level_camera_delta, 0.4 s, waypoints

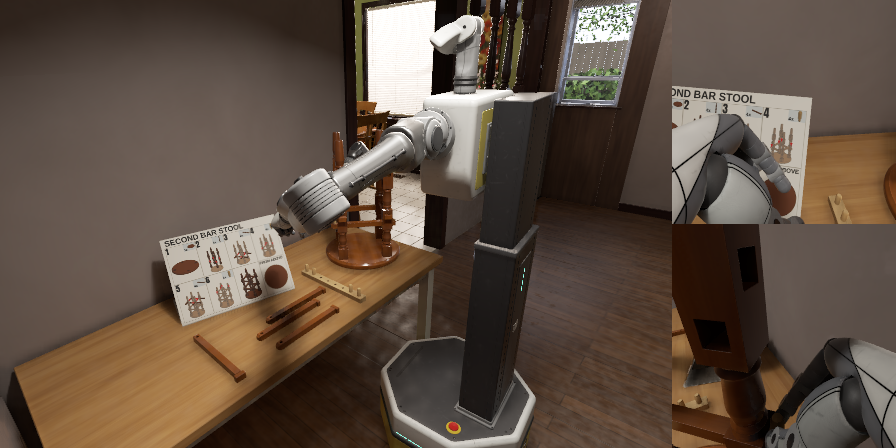R -14 557 1698, 1 81 -59, -100 -2 -4, 0, tips 17 39 134, 18 59 135, 7 49 68, -11 47 60. L -154 526 1188, 32 82 47, 83 0 -56, 13, tips 15 -30 134, 17 -72 135, 7 -47 80, -11 -43 71. Base. Camera 1411, -2 39 92, 100 4 0

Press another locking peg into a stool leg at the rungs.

R500506500502500500500t501528488i504473487m500500500r500499500 L500500501500500500501t500500500i499499500m500500500r500500499 B500500500
